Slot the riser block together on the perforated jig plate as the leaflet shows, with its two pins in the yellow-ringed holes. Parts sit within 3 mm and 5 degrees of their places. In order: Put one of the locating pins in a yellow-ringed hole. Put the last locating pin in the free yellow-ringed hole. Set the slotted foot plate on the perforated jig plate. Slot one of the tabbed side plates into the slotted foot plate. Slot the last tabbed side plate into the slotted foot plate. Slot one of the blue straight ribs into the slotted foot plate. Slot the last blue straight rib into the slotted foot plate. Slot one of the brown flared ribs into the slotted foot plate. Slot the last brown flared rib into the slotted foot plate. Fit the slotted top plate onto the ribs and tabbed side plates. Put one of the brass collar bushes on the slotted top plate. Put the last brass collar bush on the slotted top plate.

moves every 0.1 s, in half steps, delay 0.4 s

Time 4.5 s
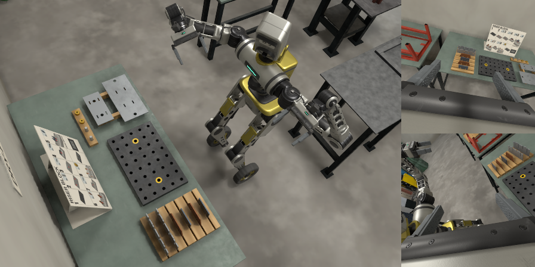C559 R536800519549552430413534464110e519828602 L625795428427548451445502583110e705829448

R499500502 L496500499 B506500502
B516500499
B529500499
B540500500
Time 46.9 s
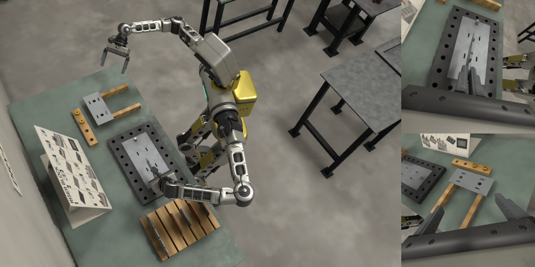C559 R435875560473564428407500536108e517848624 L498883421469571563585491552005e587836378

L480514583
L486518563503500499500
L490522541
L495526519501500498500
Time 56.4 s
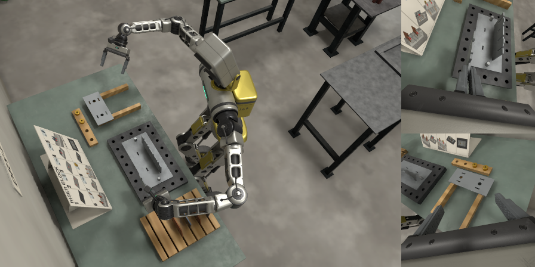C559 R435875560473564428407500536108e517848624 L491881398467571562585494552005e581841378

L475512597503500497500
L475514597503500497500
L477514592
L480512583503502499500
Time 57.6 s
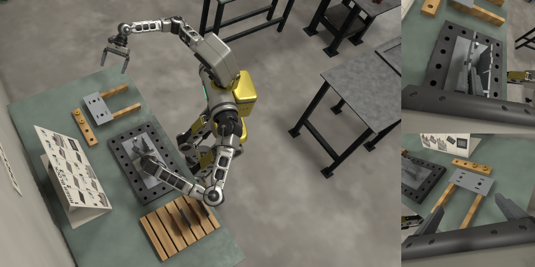C559 R435875560473564428407500536108e517848624 L478893448472570565584486552005e560858384

L502500501
L500504500502502501500
L501506498
L499506497
hold
L496500499
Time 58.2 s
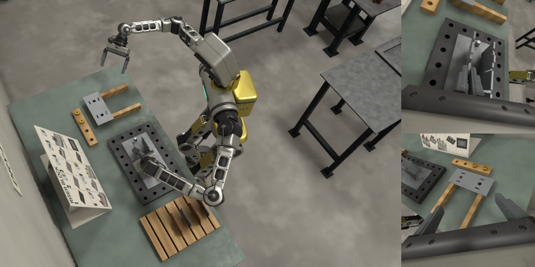C559 R435875560473564428407500536108e517848624 L478895448472570565584486552005e560858384

L500502500496500505500
L504502501492500514500
L509500504491500518500
L509500504492500516500
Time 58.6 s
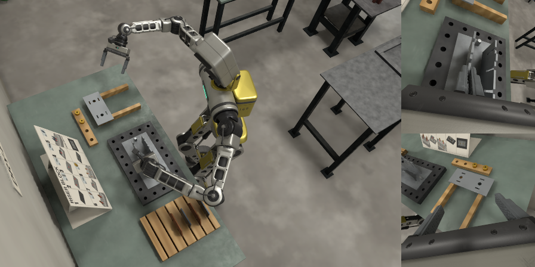C559 R435875560473564428407500536108e517848624 L478897448472570566585486551005e560858384

L506500502494502510500
hold
hold
hold
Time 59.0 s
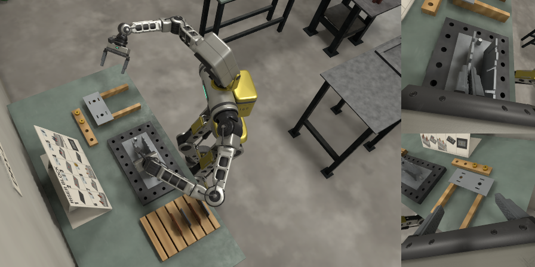C559 R435875561473564428407500536108e517848624 L479897448466571562585495552005e562858383

L500498500500500500500
hold
hold
hold
hold
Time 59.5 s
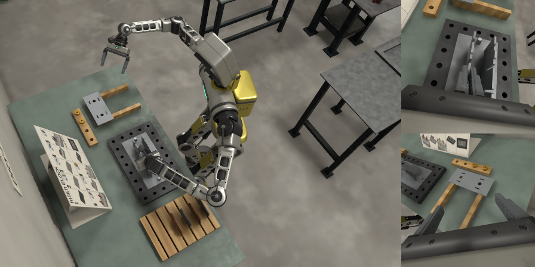C559 R435875560473564428407500536108e517848624 L479897449464571560586500552005e564857383

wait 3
L500500500500500500514
L500500500500500500512
hold
hold
L503496499
L505476493
L508458484500502500504
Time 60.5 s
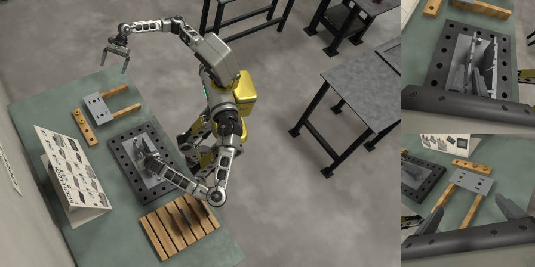C559 R435875561473564428407500536108e517848624 L479897449464571560586500552017e564857383

L515452472498506499500
L522458459498512499500
L528478445496520499500
L534498430494526498504
L539508418494532498500
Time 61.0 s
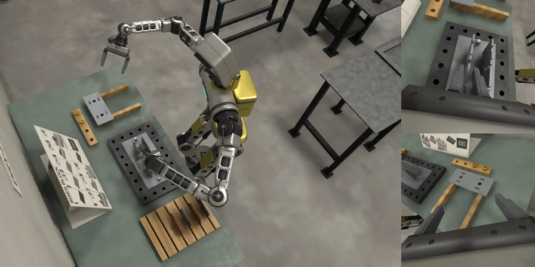C559 R435875561473564428407500536108e517848624 L480892447464571561586500551021e565855382

L541512411493534497504
L542512409493534497500
L540510415493534497500
L531508433494528498500
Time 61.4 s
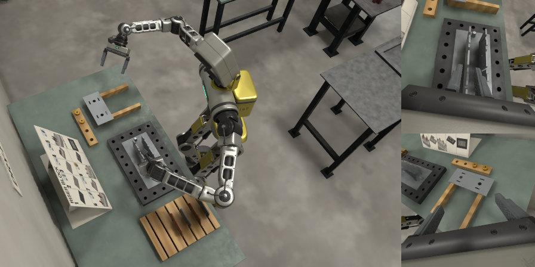C559 R435875561473564428407500536108e517848624 L486887435473573563592500539025e570850380

L520506454496518499500
L511504477496508499500
L505502493498502499504
L500502500
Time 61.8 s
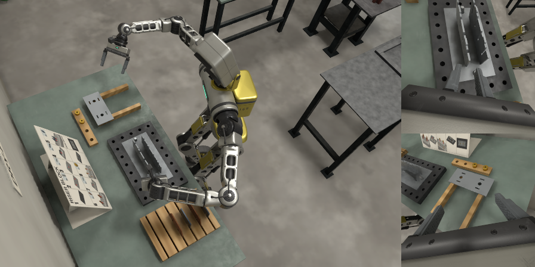C559 R435875560473564428407500536108e517848624 L495889416490576564599500515029e573847379

L500502500500500500497
hold
L500500500
hold
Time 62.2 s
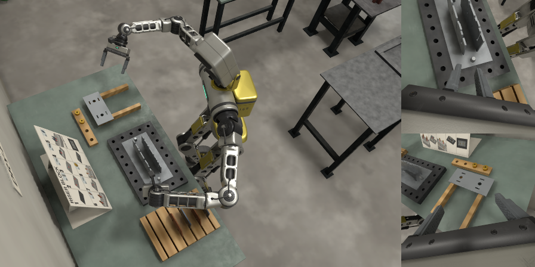C559 R435875561473564428407500536108e517848624 L498890410496578563600500507033e573847379

hold
B500500501
B499500509
B498500523
R501500498 B498500539
R500500496 L501500498 B497500552
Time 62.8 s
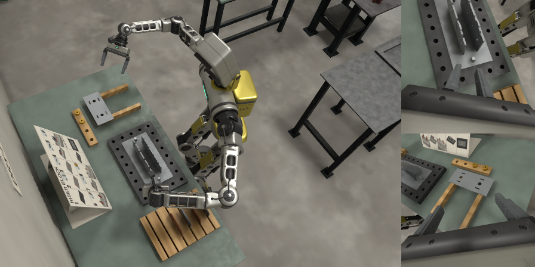C559 R435875560473564428407500536108e517848624 L499890410496578563600500507030e573847379

L501500498 B496500562
L503500499 B495500568
B495499571
B496499570
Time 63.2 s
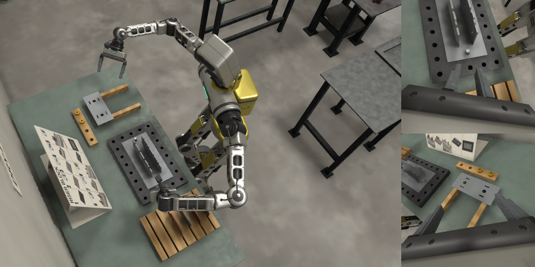C559 R431875548479564426404500528108e511848620 L508890404490578562599500515030e582847379

B496500565
B496500557
B497500547
B498500533
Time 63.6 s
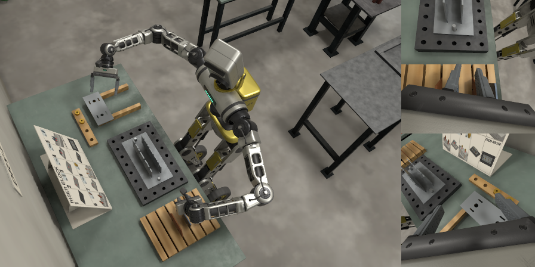C559 R429875517495564424400500507108e492848604 L533890392478578559594500535030e610847383

L497500501 B499500518
R499500502
R499500504 L497500501
hold
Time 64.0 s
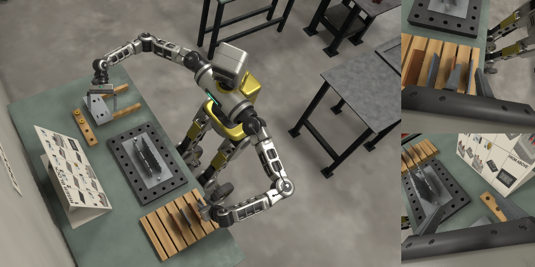C559 R431875493507564424400500491108e478848588 L554890387468578555587500550030e633847391

hold
hold
L498520506500500500495
L498540510500498500492
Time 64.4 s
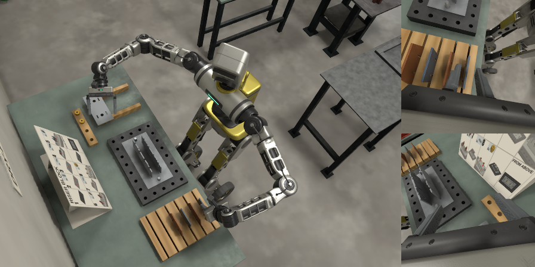C559 R431876491508564424401500489108e476848585 L556890387467578554586500552030e637847393

L498546510
L498540510
L496536509
L496530509
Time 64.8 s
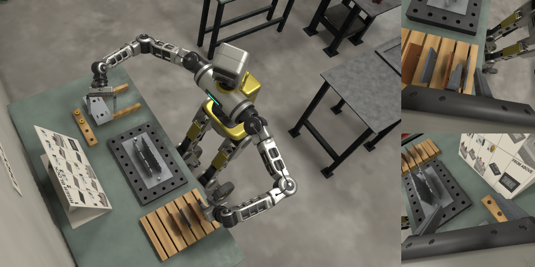C559 R431875491508564424401500489108e476848585 L556893387467578554586500552022e637848393

L496518505
hold
hold
L502500501500498500478
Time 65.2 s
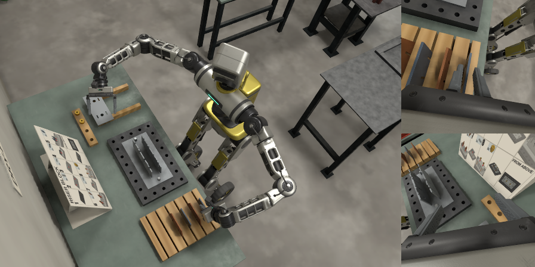C559 R431876491508564424401500489108e476848585 L555902389467578554585500552022e637850393

hold
hold
hold
hold
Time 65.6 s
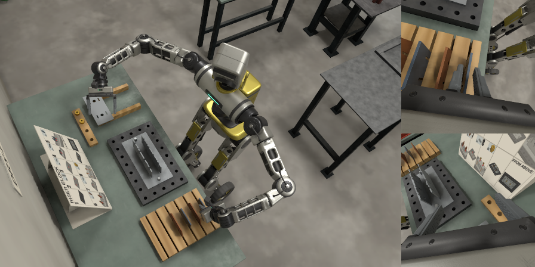C559 R431876491508564424401500489108e476848585 L555903390467578554585500552022e637851393

hold
L500476500
L500448500
L500424500
L500412500
L498410499
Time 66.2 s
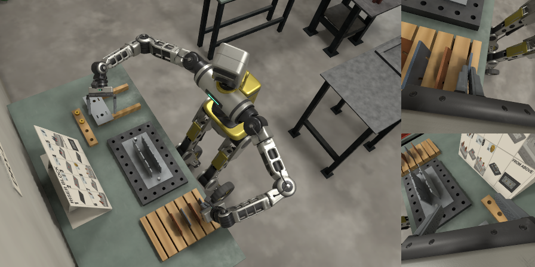C559 R431876491508564424401500489108e476848585 L555903390466577554585500553004e637851393

L494416504500498500500
L481434516500490500500
L465454529500480500500
L451476543500472500500
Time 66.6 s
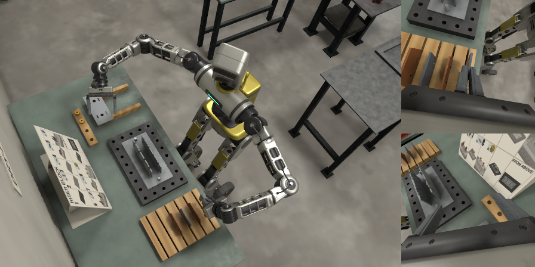C559 R431875491508564424401500489108e476848585 L555886390467578553585500553004e638847393

L442492548499468502500
L438498553501466503500
L436500552502464501500
L436500552500462500500
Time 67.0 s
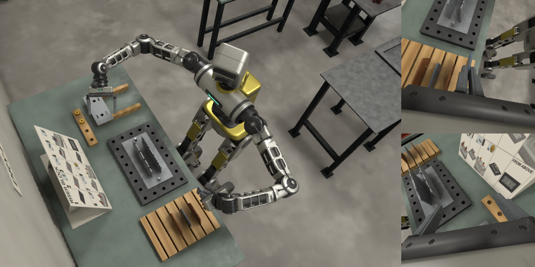C559 R431876491508564424401500489108e476848585 L550874394462578549579500562004e637844392

L436500554500462500500
L438498555500462500500
L438498553502462501500e441514487
L438498553501464503500
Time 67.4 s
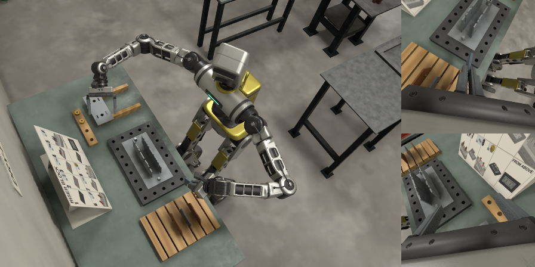C559 R431875491508564424401500489108e476848585 L536874405450578538560500580004e635846392

L438498553499464502500
L441498552500462500500
L441498552502462501500
L441498552502462501500
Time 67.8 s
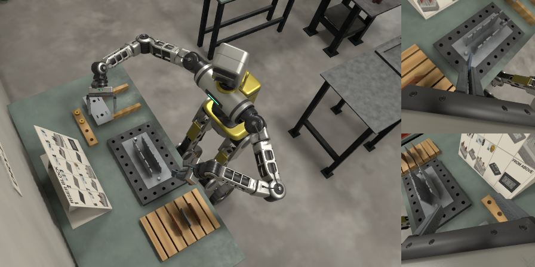C559 R431876491508564424401500489108e476848585 L523874417442578522535500594004e624850389

L441498552500462500500
L441498552500462500500
L441498552499462502500
L441498552499462502500
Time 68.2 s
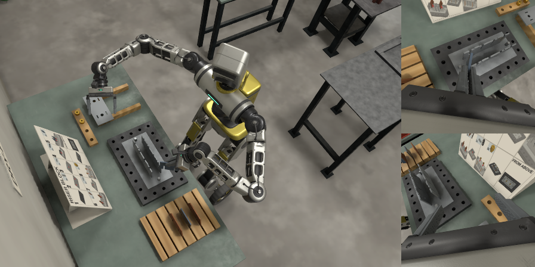C559 R431876491508564424401500489108e476848585 L509874429437578506509500600004e604855388

L443498553502464501500
L445498553502464501500e407472556
L448498550500466500500e417452553
L458500541500472500500e434450547
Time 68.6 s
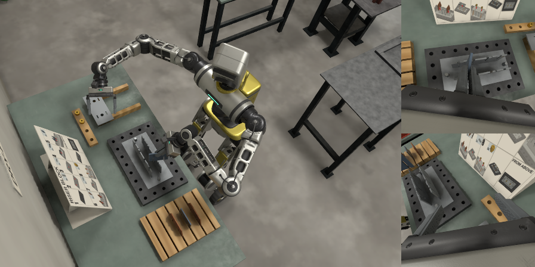C559 R431876491508564424401500489108e476848585 L496874440438578487480501598004e578857395

L468504532500478500500e452460539
L483516517500488500500e477476519
L493526506e493492506
L499520502502500501500
